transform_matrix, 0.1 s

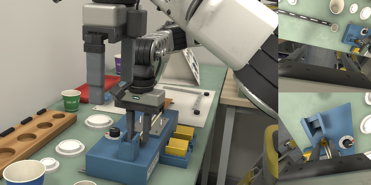R 335 146 905, 0 0 -100, 100 -9 0, 29. L 302 394 1112, 0 0 -100, 0 -100 0, 110. Base. Camera 122 837 1261, 28 -90 -32, -95 -31 4
right matrix: 0.090 0.996 -0.003 0.335 0.996 -0.090 0.000 0.146 0.000 -0.003 -1.000 0.905; gripper: 0.029
left matrix: 1.000 0.001 0.000 0.302 0.001 -1.000 -0.001 0.394 0.000 0.001 -1.000 1.112; gripper: 0.110
base: 0.000 0.000 0.000

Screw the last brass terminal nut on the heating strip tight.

right matrix: -0.374 0.928 -0.003 0.338 0.928 0.374 0.000 0.147 0.001 -0.003 -1.000 0.906
left matrix: 1.000 0.001 0.000 0.303 0.001 -1.000 -0.001 0.393 0.000 0.001 -1.000 1.112
